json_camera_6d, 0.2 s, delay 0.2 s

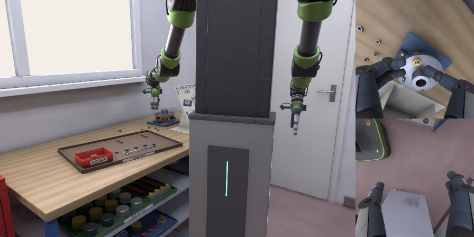R 632 55 1449, 1 97 23, 35 -21 91, 126, tips 0 -75 146, 12 74 147, -12 74 147. L -140 -61 1745, 1 97 23, 14 -23 96, 32, tips 0 25 130, 12 -24 130, -12 -24 130. Base. Camera 436, -1 -97 -23
{"right": {"position": [0.632, 0.055, 1.449], "rotation": [-0.935, -0.072, 0.347, 0.355, -0.215, 0.910], "gripper": 0.126, "thumb": [0.000, -0.075, 0.146], "index": [0.012, 0.074, 0.147], "middle": [-0.012, 0.074, 0.147]}, "left": {"position": [-0.140, -0.061, 1.745], "rotation": [-0.990, -0.020, 0.139, 0.140, -0.231, 0.963], "gripper": 0.032, "thumb": [0.000, 0.025, 0.130], "index": [0.012, -0.024, 0.130], "middle": [-0.012, -0.024, 0.130]}, "base": [0.000, 0.000, 0.000]}

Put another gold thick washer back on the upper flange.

{"right": {"position": [0.631, 0.055, 1.449], "rotation": [-0.935, -0.072, 0.347, 0.354, -0.215, 0.910], "gripper": 0.126, "thumb": [0.000, -0.075, 0.146], "index": [0.012, 0.074, 0.147], "middle": [-0.012, 0.074, 0.147]}, "left": {"position": [-0.205, -0.046, 1.693], "rotation": [-0.986, -0.026, 0.167, 0.169, -0.230, 0.958], "gripper": 0.032, "thumb": [0.000, 0.025, 0.130], "index": [0.012, -0.023, 0.130], "middle": [-0.012, -0.024, 0.131]}, "base": [0.000, 0.000, 0.000]}
